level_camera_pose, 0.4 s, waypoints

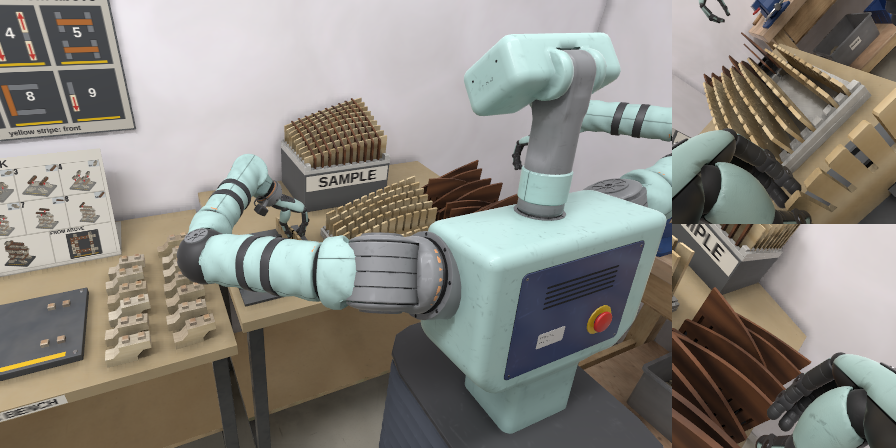R 527 449 1066, 0 100 0, -40 0 92, 14, tips 12 26 104, 17 52 105, 3 52 105. L -79 574 891, 4 100 2, -90 4 -44, 12, tips 12 -27 104, 18 -52 106, 3 -52 106. Base. Camera 658, 2 52 85, 100 -4 0
R632612516500600500460500592014t500500500i500500500m500500500 L480643473504600502410504456012t500500500i500500500m500500500 B500500500

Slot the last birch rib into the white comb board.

R632612517500600500460500592013t500501500m500500501 L480643473504600502411504454002t500495500i500506500m500506500 B500499500
